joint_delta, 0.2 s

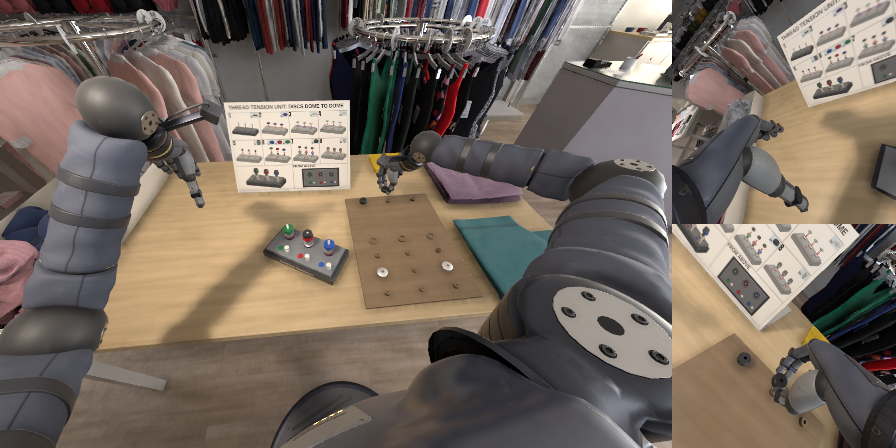R joints 82 78 -91 98 65 -50 38, 557 -458 79, 0 0 -100, 99 -15 -1, 17, tips 15 32 124, 23 65 125, 6 62 124, -10 43 56, -22 42 51. L joints 67 6 -38 92 24 -111 41, 609 47 238, 0 0 -100, -100 0 0, 96, tips 15 12 123, 21 -106 124, 4 -106 125, -13 -107 122, -28 -104 102. Torso joints 654. Base. Camera 120 -37 544, 59 -32 -74, -47 -88 0

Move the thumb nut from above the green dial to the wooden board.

R474500492486462524547485t502515495i499493498m500494498r500500500l501499501 L500500500501500500500500 B500500500
